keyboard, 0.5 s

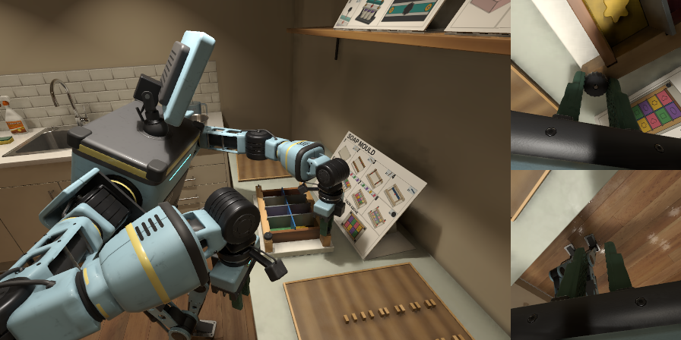R -50 474 328, 0 100 0, -38 0 -92, 22. L 201 586 635, 0 100 0, 63 -1 77, 27. Base. Camera 674, -2 49 87, 100 4 0

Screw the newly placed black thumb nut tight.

L> r2 s1 q61 z15
